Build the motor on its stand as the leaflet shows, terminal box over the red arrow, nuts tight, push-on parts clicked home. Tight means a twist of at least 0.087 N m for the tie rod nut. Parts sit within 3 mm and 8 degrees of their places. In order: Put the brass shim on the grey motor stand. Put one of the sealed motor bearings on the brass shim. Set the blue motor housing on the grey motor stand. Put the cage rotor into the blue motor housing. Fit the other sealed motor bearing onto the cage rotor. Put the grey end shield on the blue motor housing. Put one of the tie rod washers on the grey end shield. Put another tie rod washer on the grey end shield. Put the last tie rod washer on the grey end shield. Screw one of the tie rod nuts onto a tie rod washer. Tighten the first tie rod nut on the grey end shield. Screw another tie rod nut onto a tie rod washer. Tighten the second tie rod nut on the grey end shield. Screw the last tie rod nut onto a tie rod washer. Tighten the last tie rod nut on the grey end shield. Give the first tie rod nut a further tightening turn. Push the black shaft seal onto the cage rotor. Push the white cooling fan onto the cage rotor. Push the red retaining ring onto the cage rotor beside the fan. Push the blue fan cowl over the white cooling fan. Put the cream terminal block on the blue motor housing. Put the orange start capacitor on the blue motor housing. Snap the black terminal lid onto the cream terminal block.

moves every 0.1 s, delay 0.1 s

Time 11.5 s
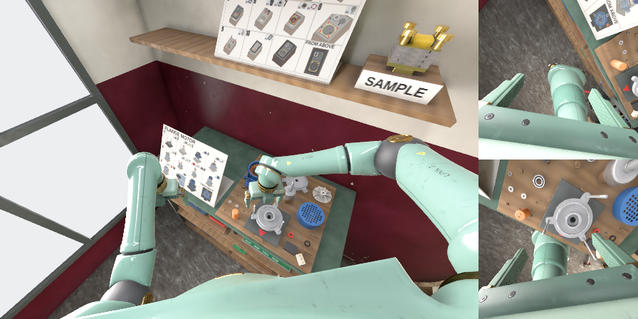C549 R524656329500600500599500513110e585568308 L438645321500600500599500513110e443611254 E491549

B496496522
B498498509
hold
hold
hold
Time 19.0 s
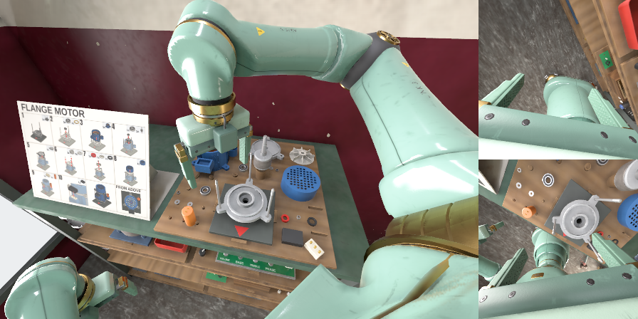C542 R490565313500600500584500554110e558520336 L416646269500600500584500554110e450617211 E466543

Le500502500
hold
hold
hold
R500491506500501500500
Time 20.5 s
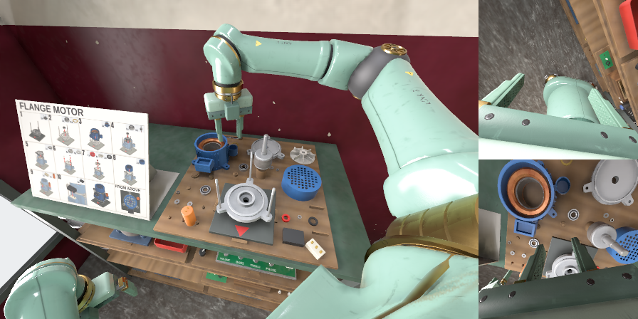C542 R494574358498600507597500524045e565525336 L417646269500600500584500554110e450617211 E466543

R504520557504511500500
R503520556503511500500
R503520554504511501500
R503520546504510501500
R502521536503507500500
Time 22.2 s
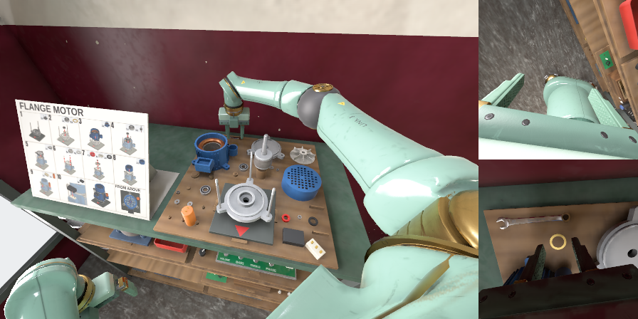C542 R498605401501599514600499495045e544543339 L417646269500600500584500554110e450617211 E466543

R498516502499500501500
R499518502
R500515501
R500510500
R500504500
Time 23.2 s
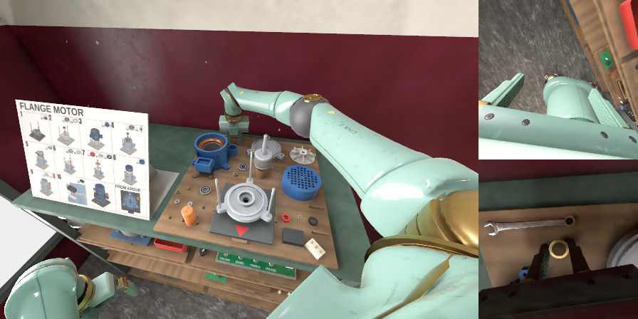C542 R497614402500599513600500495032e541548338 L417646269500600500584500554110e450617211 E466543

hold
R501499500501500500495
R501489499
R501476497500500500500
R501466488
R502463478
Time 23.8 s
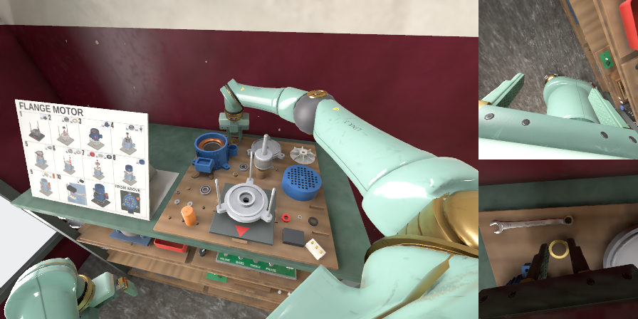C542 R497609401500599514600500495032e543545338 L417646269500600500584500554110e450617211 E466543

R504462470e531481501
R505461463
R505463458
R506466454
R506471452
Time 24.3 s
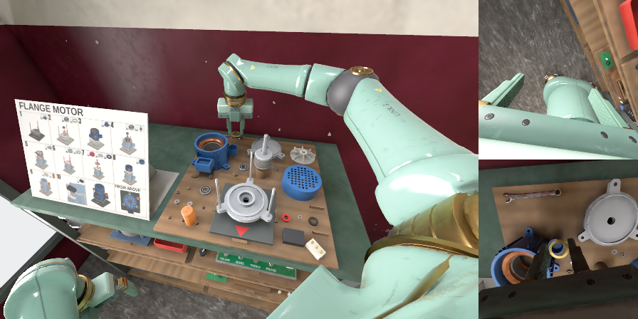C542 R499588384500599515600501495032e560533338 L417646269500600500584500554110e450617211 E466543

R506474451
R506474450
R506474450
R506475449499500499500
R506478450
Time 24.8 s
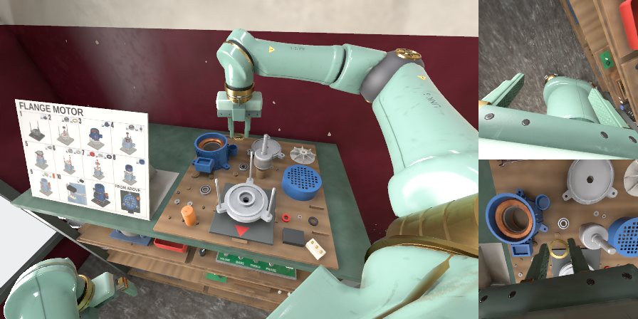C542 R501573357500599515600501495032e572526335 L417646269500600500584500554110e450617211 E466543

R506489451
R506502454
R505518461
R504531467
R503540472
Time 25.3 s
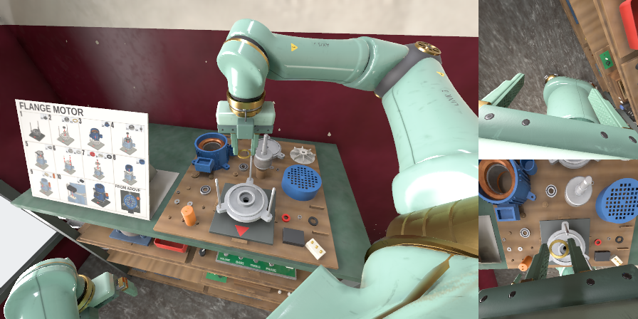C542 R504571332501599515600500495032e574525334 L417646269500600500584500554110e450617211 E466543

R503541477
R502533485
R500522494
R500511498
hold
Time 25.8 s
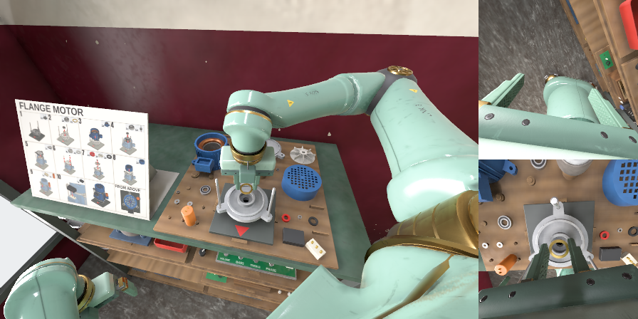C542 R505590322501599514600500495032e573534335 L417646269500600500584500554110e450617211 E466543

R501500500
hold
R500501499
R500506497
R500512496
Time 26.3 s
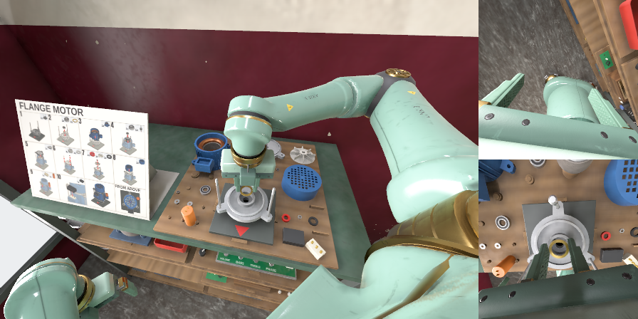C542 R505591322501599514600500495032e573535335 L417646269500600500584500554110e450617211 E466543

R500512498
R500509499
hold
hold
R501500500
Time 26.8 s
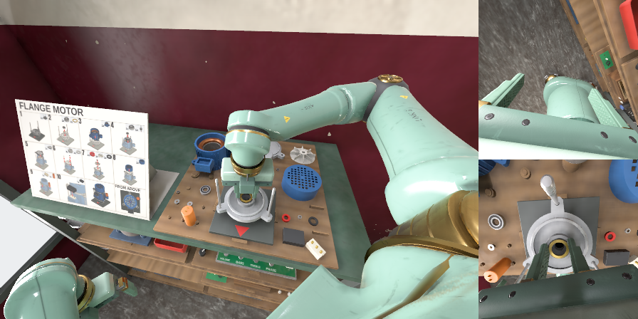C542 R505597321501599514600500495032e573537336 L417646269500600500584500554110e450617211 E466543

R501500500
R500499500500500500514
R500499500500500500510
R500498499
R500490499
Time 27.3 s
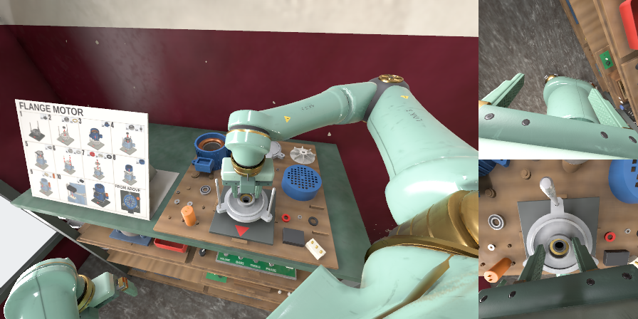C542 R505597321501599514600500495042e573537336 L417646269500600500584500554110e450617211 E466543

R499480500
R495476502499500500500
R489479505
R480495510498500500500
R471511515496500500500
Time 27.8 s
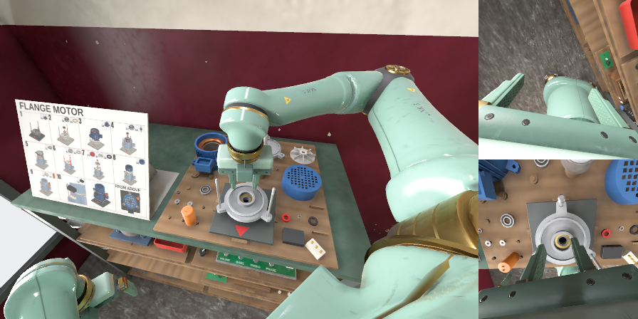C542 R503587322501599513600500495042e571533336 L417646269500600500584500554110e450617211 E466543

R463520519495500500500
R458523521495500500504
R458524521495500501500
R461522520496500501500
R470517515497500501500
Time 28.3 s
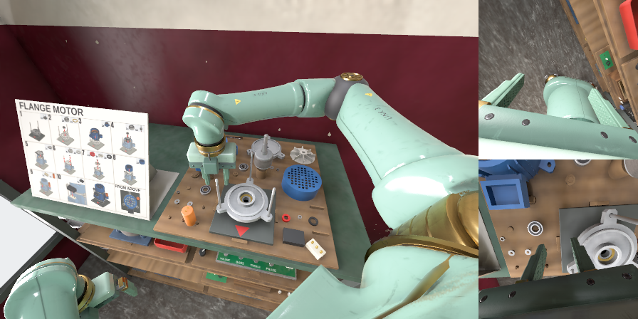C542 R483597333501600503600499495042e554538339 L417646269500600500584500554110e451617211 E466543

R481511509498500501500
R491505505
hold
hold
hold
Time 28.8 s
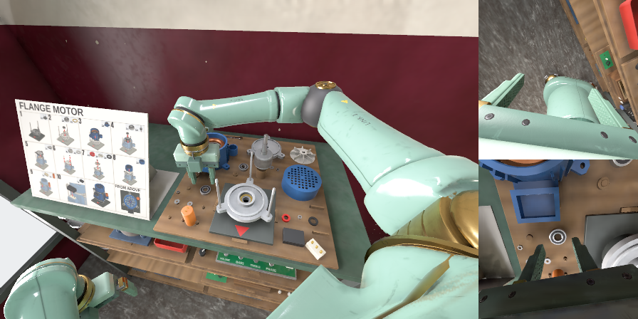C542 R473602338500600500600500495046e545541339 L417646269500600500584500554110e450617211 E466543

hold
hold
R500508499e501509500
R500517499
R500520500
R500518500
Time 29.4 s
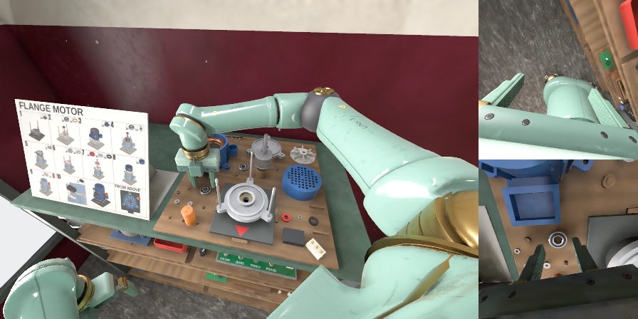C542 R473607338500600500600500495046e545544339 L417646268500600500584500554110e451617211 E466543

R500513499
R500507499
R501503500
R501501500500500501476
hold
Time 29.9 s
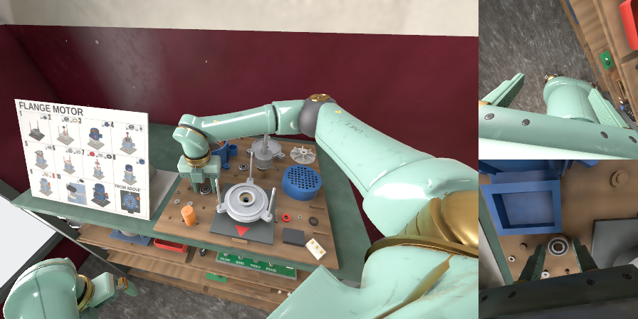C542 R473612338500600500600500495041e544548338 L417646269500600500584500554110e451617211 E466543

hold
hold
R500498500
R500488500
R501478499
R508474495
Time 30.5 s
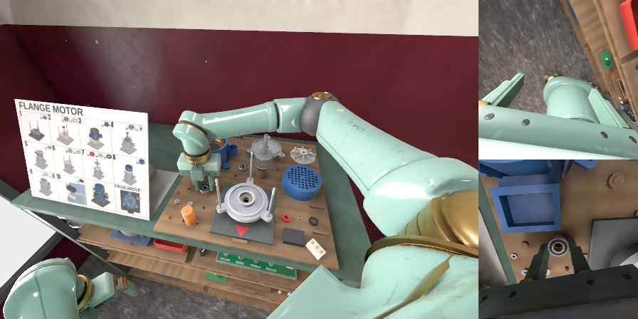C542 R473609338499600500600501495033e545547338 L417646268500600500584500554110e451617211 E466543

R516473490500500499500
R528474484
R539475479
R544475475
R545475474
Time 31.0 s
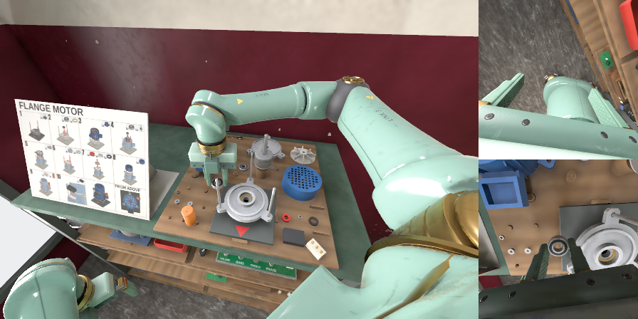C542 R487595330499600501600501495033e557539339 L417646268501600500584500554110e451617211 E466543

R541479477
R534486481
R522500487
R511511493
R504510497
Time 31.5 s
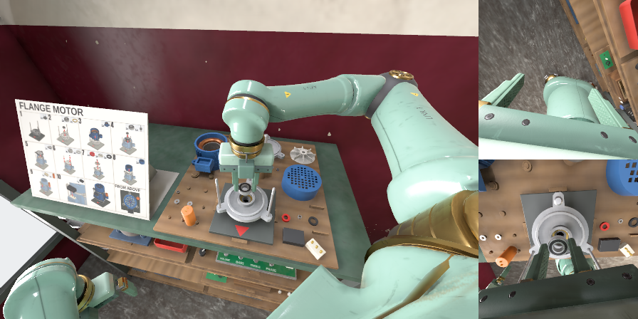C542 R504589320500600500600500495033e574535335 L417646269500600500584500554110e451617211 E466543

hold
hold
hold
R500505500
R500510500
R500509500
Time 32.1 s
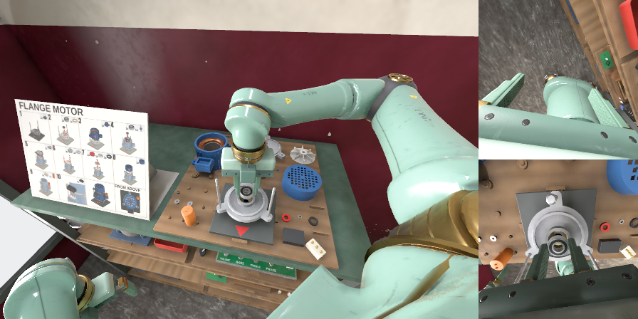C542 R505592319500600500600500495033e575537335 L417646269500600500584500554110e451617211 E466543

R500507500
R500507500
R500506499
R500503499
hold
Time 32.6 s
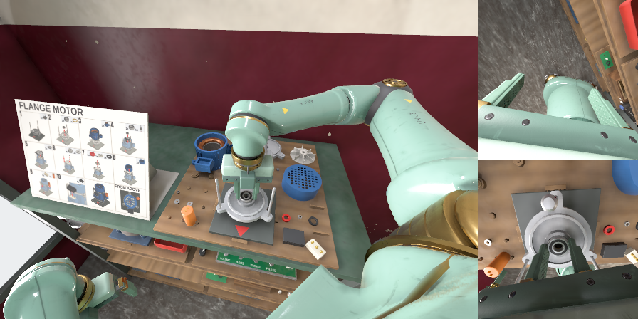C542 R505597320500600500600500495033e575539335 L417646268500600500584500554110e451617211 E466543

hold
R501500500500500500514
R501500500500500500510
hold
hold
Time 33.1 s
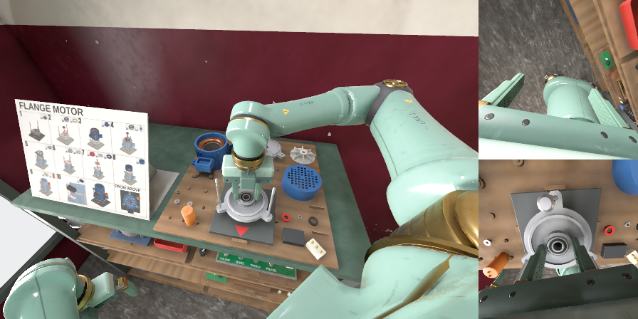C542 R505597320500600500600500495043e575539335 L417646269500600500584500554110e451617211 E466543

R500494499
R500484500
R498473502
R496463507
R492459515
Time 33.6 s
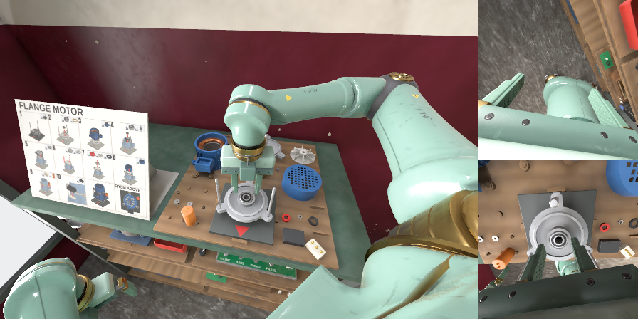C542 R505588320500600500600500495043e575536335 L417646269500600500584500554110e451617211 E466543

R487459524
R485464528
R485470527
R485482527501500500527
R484498531
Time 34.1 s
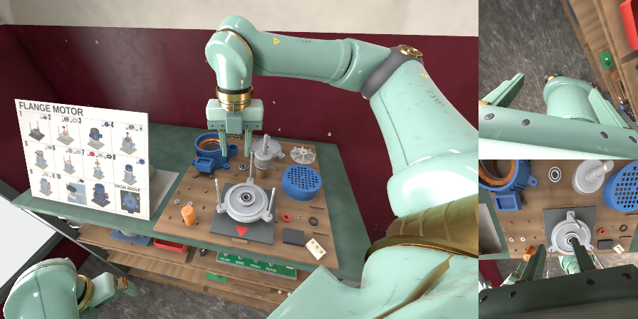C542 R497568334500600499600500495044e570525335 L417646269500600500584500554110e451617211 E466543

R481510536
R478518542
R477522544
R476523545
R476522544
